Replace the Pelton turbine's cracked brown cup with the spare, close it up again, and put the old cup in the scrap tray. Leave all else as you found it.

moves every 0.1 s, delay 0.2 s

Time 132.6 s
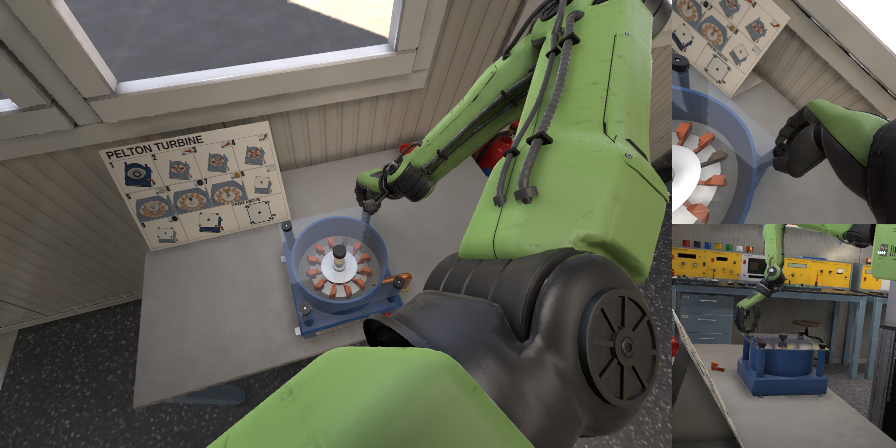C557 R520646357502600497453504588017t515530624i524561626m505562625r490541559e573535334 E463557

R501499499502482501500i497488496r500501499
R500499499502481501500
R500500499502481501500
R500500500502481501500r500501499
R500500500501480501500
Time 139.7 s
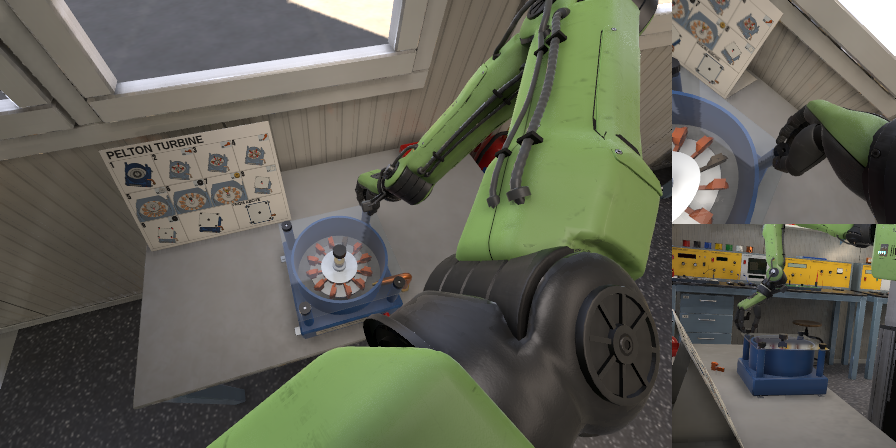C557 R520646357501600498460503592018t516531624i524563625m506564625r490540563e569534336 E463557

R500499501500484501500t500521493i499490497
R500499500500483501500m500492497r500500497
R500499500501482502500
R500499500502481502500r500501497
R499500500503481501500
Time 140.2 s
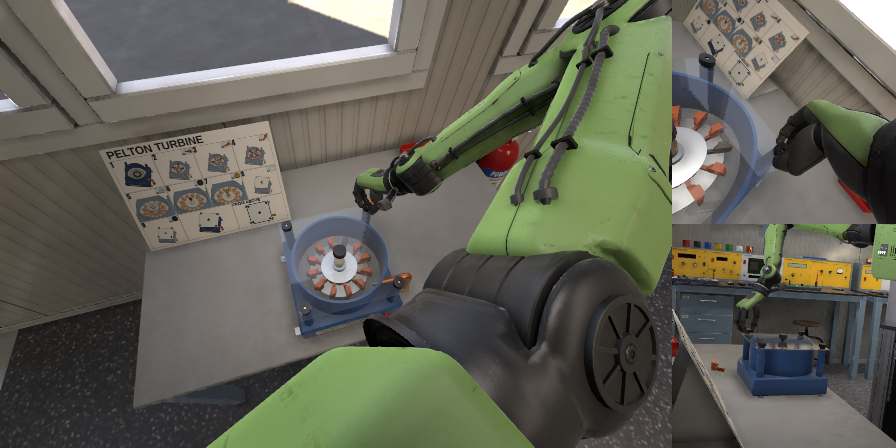C557 R520646357501600497435503576017t516531624i524563625m506564625r490540559e580538330 E463557

R499500500502481501500
R499499501501481500500r500501499
R499499501500481500500
R499498501500481500500
R499498500500482499500t500521493r500501499
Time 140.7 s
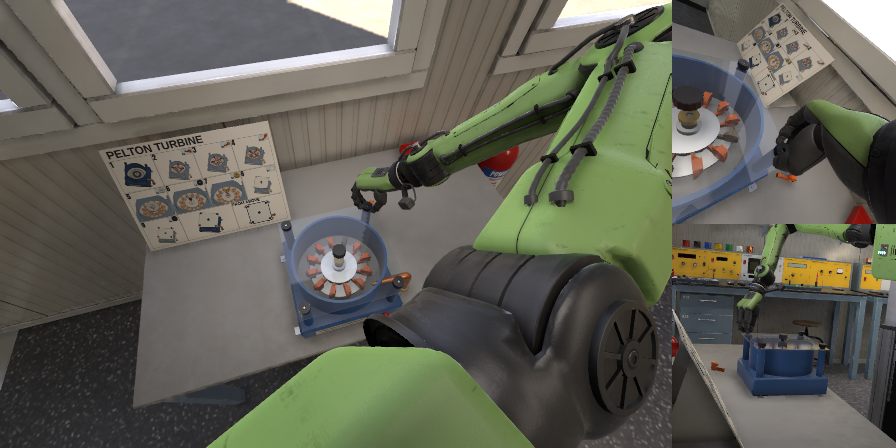C557 R520646357500600500415500552017t516531624i524563625m506564625r490542557e584540327 E463557

R500497500501483498500
R499497500501483498500
R499496500501484498500
R499496500502486497500
R499496500502488497500
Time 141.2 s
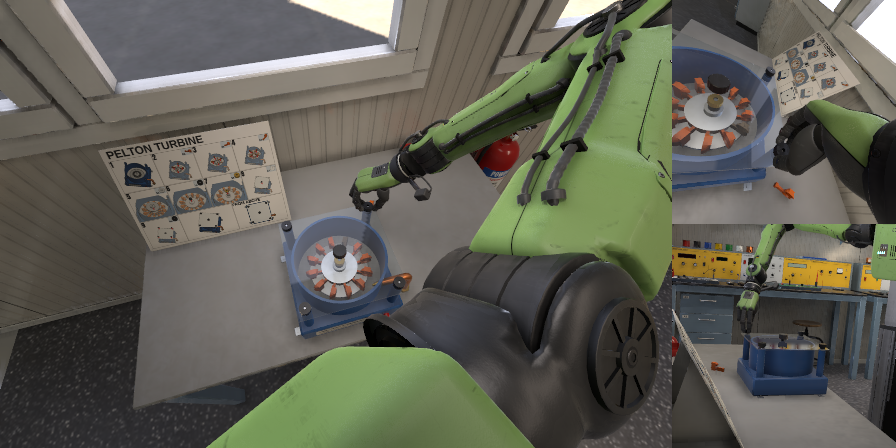C557 R521645356502600502402502520017t516532624i524563625m506564625r490543556e579537330 E463557

R498496500501489498500t499519493m500490496
R498497499501492499500
R498497499501496499500
hold
hold
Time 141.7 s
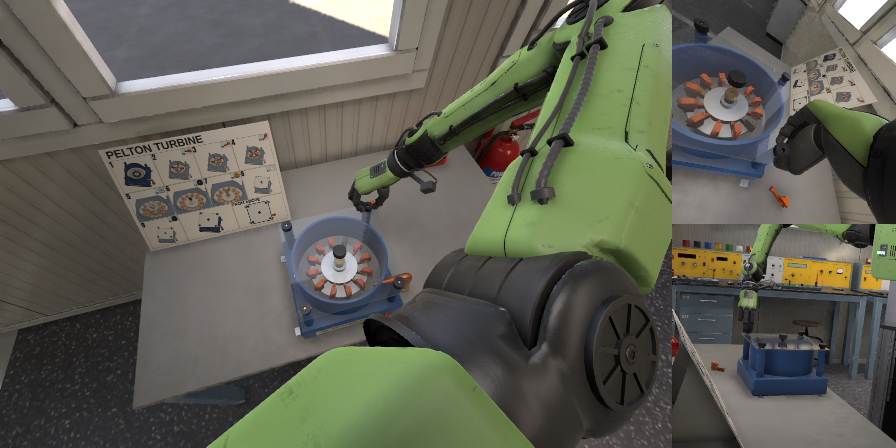C557 R521645356505600505400505503017t515533624i524564626m506565626r490543556e575535332 E463557

hold
Rt500510497i499494498m500494497
Rt501500500i500500501m500499500
Rt500498500i500502500m500501500
R499498500t500498500i500503500m500503500
Rt500497499i500504499m500504499
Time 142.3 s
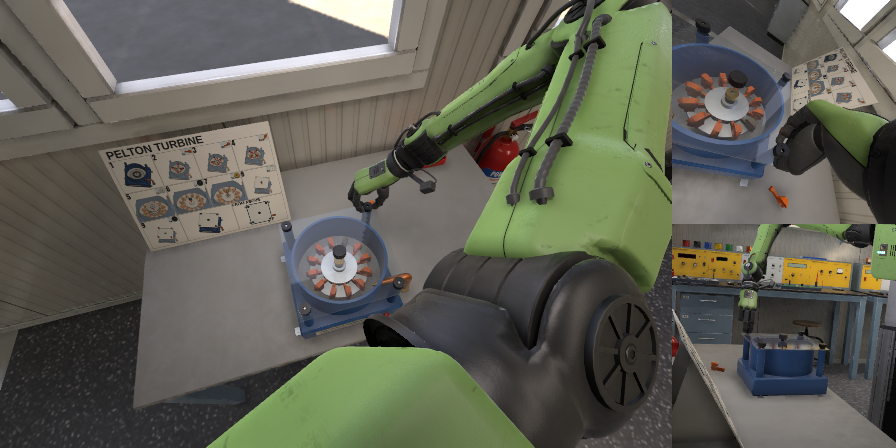C557 R521645356505600505400505503021t515530625i525565626m506566626r490543556e575534333 E463557

Rt500492500i500507500m500507500r500499502
Rt500491500i500506500m500506500r500499505
Ri499504500r500497506
Rr500498506
Rr500499505
